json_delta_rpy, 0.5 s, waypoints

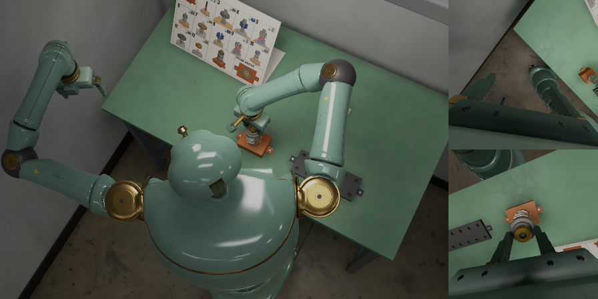R 363 -77 1009, 0 0 -100, 58 81 0, 45. L 394 420 1250, 0 0 -100, 0 -100 0, 110. Base. Camera -265 -117 2548, 34 8 -94, 0 -100 -9

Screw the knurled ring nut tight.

{"right": {"position": {"x": -0.1, "y": -0.7, "z": 0.0}, "rotation": {"roll": 0.0, "pitch": 0.0, "yaw": 59.4}, "grip": 0.40}, "left": {"position": {"x": -0.5, "y": 0.2, "z": 0.5}, "rotation": {"roll": 0.0, "pitch": 0.0, "yaw": -0.1}}, "base": {"forward": 0.2, "left": 0.2, "turn_left": 0.1}}
